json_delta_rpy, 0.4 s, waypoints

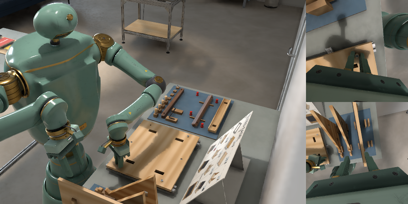R 472 -279 315, 26 5 -97, 27 -96 2, 45. L 375 4 50, 0 0 -100, -96 28 0, 15. Base. Camera 1084 -680 1037, -51 65 -56, 78 63 2

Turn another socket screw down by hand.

{"right": {"position": {"x": 0.0, "y": -0.1, "z": 0.0}}, "left": {"position": {"x": 0.4, "y": -0.1, "z": -0.4}, "grip": 0.07}, "base": {"forward": 0.1, "left": -0.1, "turn_left": 0.0}}
